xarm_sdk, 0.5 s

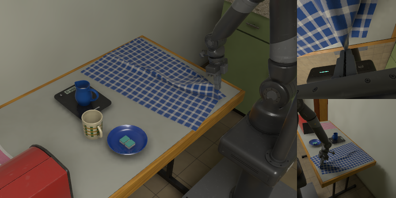R 313 -12 86, -26 0 -97, 7 -100 -2, 2. Camera -289 1134 1077, 50 -57 -66, -72 -69 5
arm.set_servo_cartesian([313.3, -11.8, 85.7, -178.8, 14.9, 4.4])
arm.set_gripper_position(19)

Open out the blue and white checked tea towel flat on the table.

arm.set_servo_cartesian([296.9, 18.3, 27.2, -179.9, 19.6, 1.5])
arm.set_gripper_position(0)
